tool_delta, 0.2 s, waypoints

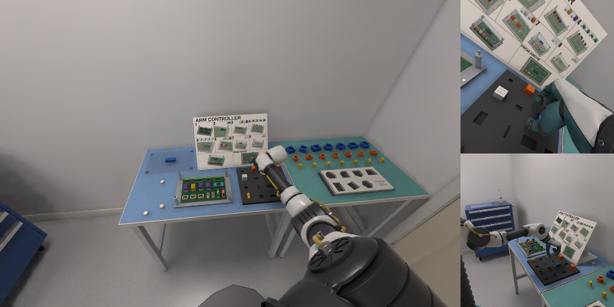R 168 681 652, 0 100 0, -11 0 99, 25, tips 15 19 124, 15 74 125, 6 44 74, -10 40 66, -21 39 60. Base. Head -36 40. Camera 761, 0 65 76, 100 -1 0

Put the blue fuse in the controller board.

R459506515500503500499t500500500i500501500m500500500r500500499l500500500 B500500500
